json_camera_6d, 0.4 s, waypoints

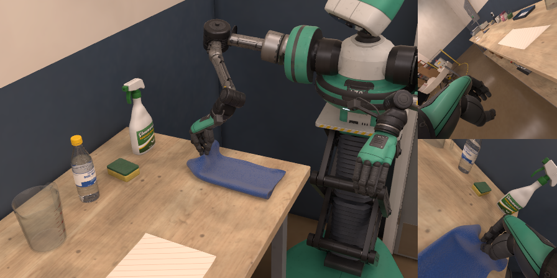R -19 40 1541, 7 86 50, -96 -9 28, 0, tips 15 36 125, 21 51 126, 3 51 125, -13 47 122, -28 49 109. L 384 115 1159, -2 92 40, 62 -30 73, 28, tips 14 -25 124, 21 -68 126, 4 -68 126, -12 -69 121, -27 -71 109. Camera 859, -6 -87 -50
{"right": {"position": [-0.019, 0.040, 1.541], "rotation": [-0.285, 0.500, -0.818, -0.956, -0.090, 0.279], "gripper": 0.000, "thumb": [0.015, 0.036, 0.125], "index": [0.021, 0.051, 0.126], "middle": [0.003, 0.051, 0.125], "ring": [-0.013, 0.047, 0.122], "little": [-0.028, 0.049, 0.109]}, "left": {"position": [0.384, 0.115, 1.159], "rotation": [-0.788, -0.261, 0.558, 0.615, -0.302, 0.728], "gripper": 0.028, "thumb": [0.014, -0.025, 0.124], "index": [0.021, -0.068, 0.126], "middle": [0.004, -0.068, 0.126], "ring": [-0.012, -0.069, 0.121], "little": [-0.027, -0.071, 0.109]}}

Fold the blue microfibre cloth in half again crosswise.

{"right": {"position": [-0.012, 0.030, 1.530], "rotation": [-0.285, 0.501, -0.817, -0.957, -0.093, 0.276], "gripper": 0.000, "thumb": [0.017, 0.055, 0.118], "index": [0.020, 0.040, 0.122], "middle": [0.004, 0.046, 0.123], "ring": [-0.013, 0.047, 0.122], "little": [-0.028, 0.049, 0.109]}, "left": {"position": [0.384, 0.116, 1.159], "rotation": [-0.781, -0.262, 0.567, 0.624, -0.305, 0.719], "gripper": 0.028, "thumb": [0.014, -0.025, 0.124], "index": [0.021, -0.069, 0.126], "middle": [0.004, -0.068, 0.126], "ring": [-0.012, -0.069, 0.121], "little": [-0.027, -0.071, 0.109]}}
